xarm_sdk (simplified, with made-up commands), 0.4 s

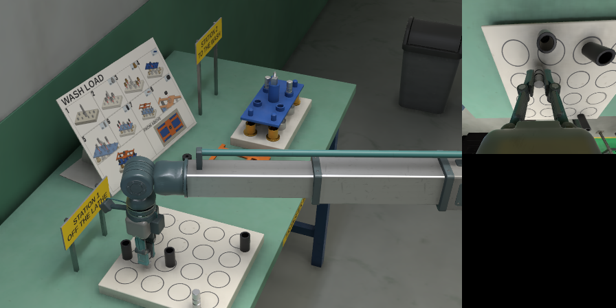R 965 262 39, 0 0 -100, -8 -100 0, 17. Base. Camera 464 1264 1138, 23 -77 -59, -96 -28 0
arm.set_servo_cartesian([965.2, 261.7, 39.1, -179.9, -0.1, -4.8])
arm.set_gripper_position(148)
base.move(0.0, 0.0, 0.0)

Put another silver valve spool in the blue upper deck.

arm.set_servo_cartesian([965.2, 261.7, 90.8, -179.9, -0.1, -4.7])
arm.set_gripper_position(0)
base.move(0.0, -0.3, 0.0)
